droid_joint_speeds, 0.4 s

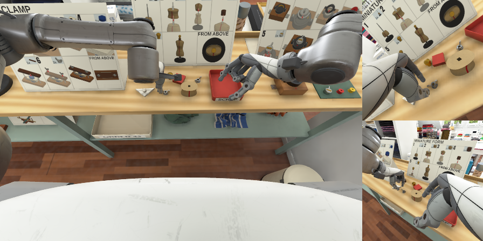R joints 75 88 -84 134 -105 24 -112, 437 -142 1011, -15 55 -82, 96 27 0, 39, tips 12 13 134, 16 88 135, 7 47 80, -11 43 72. L joints 74 47 -76 120 -136 85 -88, 530 79 898, 0 0 -100, -100 -1 0, 9, tips 16 -32 134, 17 -68 135, 7 -48 80, -11 -43 71. Torso joints 710. Base. Head 0 62. Camera 119 -1 1390, 47 0 -88, 0 -100 0

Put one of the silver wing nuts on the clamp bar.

[0.00, 0.00, 0.00, 0.00, 0.00, 0.00, 0.00, 0.63, 0.000, 0.000, 0.000, 0.000, 0.000, 0.000, 0.000, 0.000, 0.000, 0.000, 0.000, 0.000, -0.08, -0.03, -0.06, -0.07, -0.12, -0.07, 0.01, 0.89, 0.000, 0.000, 0.000, 0.000, 0.000, 0.000, 0.000, 0.003, 0.002, -0.001, 0.000, 0.004, 0.000, 0.000, 0.000, 0.000, 0.00, 0.00]
